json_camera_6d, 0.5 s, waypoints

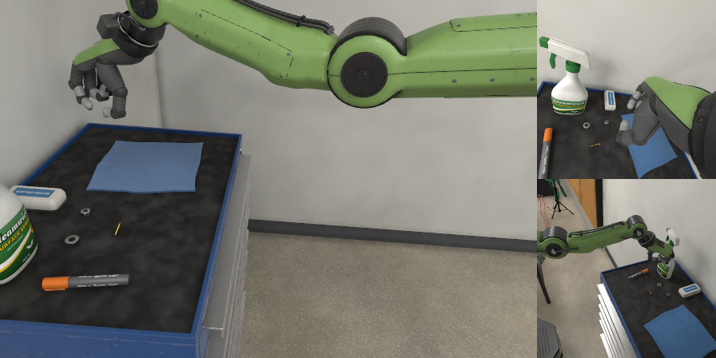R -276 -105 610, -18 87 47, -86 -37 36, 15, tips 17 26 106, 17 68 108, 6 43 75, -10 40 66. Camera 1451, 6 -84 -53
{"arm": {"position": [-0.276, -0.105, 0.610], "rotation": [-0.483, 0.335, -0.809, -0.857, -0.371, 0.358], "gripper": 0.015, "thumb": [0.017, 0.026, 0.106], "index": [0.017, 0.068, 0.108], "middle": [0.006, 0.043, 0.075], "ring": [-0.010, 0.040, 0.066]}}

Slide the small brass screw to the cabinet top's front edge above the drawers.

{"arm": {"position": [-0.284, -0.001, 0.676], "rotation": [-0.483, 0.335, -0.809, -0.857, -0.372, 0.358], "gripper": 0.016, "thumb": [0.016, 0.025, 0.107], "index": [0.017, 0.067, 0.108], "middle": [0.006, 0.043, 0.075], "ring": [-0.010, 0.040, 0.067]}}
